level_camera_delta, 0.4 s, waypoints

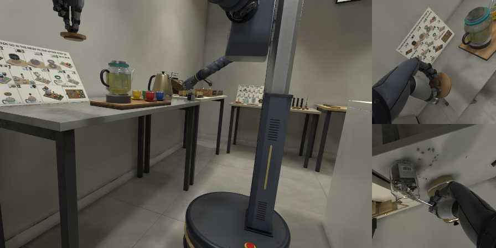R -1 6 1656, -46 6 88, -55 76 -34, 0, tips 14 42 125, 24 53 125, 6 54 125, -10 43 56, -22 42 51. L -369 -156 700, 0 100 0, 71 0 -70, 20, tips 15 -29 124, 24 -63 124, 6 -65 125, -10 -43 56, -22 -41 51. Base. Camera 931, 1 19 98, 100 -7 0

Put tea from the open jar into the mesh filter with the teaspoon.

R492500495506500488500t503516494i498494497m499491495r500500500l500500500 L500500500500500500485t501480494i499507498m500511495r500500500l500500500
